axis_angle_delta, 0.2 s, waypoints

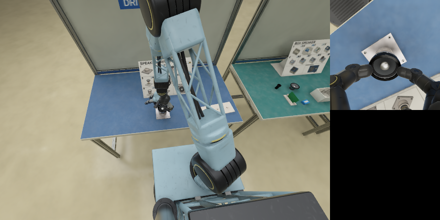R 538 145 87, 0 0 -100, 59 81 0, 49, tips 0 -38 159, 30 124 157, 0 35 160, -30 124 157. Base. Camera 9 195 917, 52 -7 -85, -13 -99 0

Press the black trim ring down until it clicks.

position: 0.2 -0.2 1.4; rotation: 0.65 0.76 0.00 0.9; gripper: 5.1; thumb: 0.0 -0.1 0.1; index: 0.0 0.1 0.0; middle: 0.0 0.1 0.1; ring: 0.0 0.1 0.0
base: 0.0 0.0 0.0
